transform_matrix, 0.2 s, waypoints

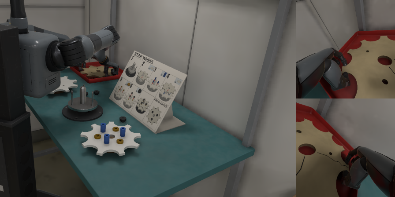R 727 -134 865, 6 -10 -99, 85 -52 10, 7, tips 16 29 107, 25 60 109, 6 45 64, -14 43 56. L 758 97 865, 9 -25 -96, -95 -30 -1, 7, tips 16 -29 108, 25 -60 110, 6 -45 64, -14 -43 56. Base. Camera -940 -820 1539, 88 23 -41, 29 -95 9
right matrix: 0.524 0.850 0.057 0.727 0.850 -0.517 -0.104 -0.134 -0.059 0.103 -0.993 0.865; gripper: 0.007; thumb: 0.016 0.029 0.107; index: 0.025 0.060 0.109; middle: 0.006 0.045 0.064; ring: -0.014 0.043 0.056
left matrix: 0.290 -0.952 0.093 0.758 -0.919 -0.305 -0.249 0.097 0.266 -0.013 -0.964 0.865; gripper: 0.007; thumb: 0.016 -0.029 0.108; index: 0.025 -0.060 0.110; middle: 0.006 -0.045 0.064; ring: -0.014 -0.043 0.056
base: 0.000 0.000 0.000

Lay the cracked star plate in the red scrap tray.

right matrix: 0.520 0.852 0.058 0.726 0.852 -0.513 -0.105 -0.133 -0.060 0.105 -0.993 0.865; gripper: 0.000; thumb: 0.017 0.031 0.107; index: 0.025 0.057 0.108; ring: -0.013 0.042 0.056
left matrix: 0.284 -0.955 0.090 0.757 -0.920 -0.298 -0.253 0.095 0.269 -0.011 -0.963 0.866; gripper: 0.000; thumb: 0.016 -0.031 0.107; index: 0.025 -0.057 0.108; middle: 0.006 -0.044 0.064; ring: -0.013 -0.043 0.056
base: 0.000 0.000 -0.001
